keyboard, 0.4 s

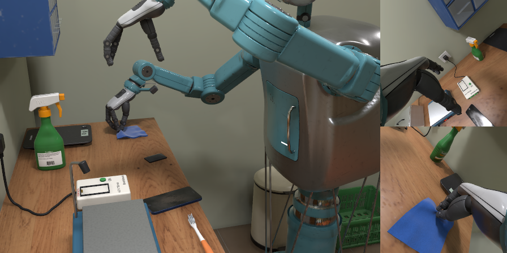R -252 520 1340, -3 100 -2, -87 -4 -49, 0, tips 15 37 125, 22 51 126, 4 51 126. L -127 191 943, 0 100 0, 97 0 25, 96, tips 15 12 123, 21 -106 124, 4 -106 125. Camera 548, 0 36 93, 100 0 0

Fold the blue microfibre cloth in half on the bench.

R> d29 r25 w12 k7 j13
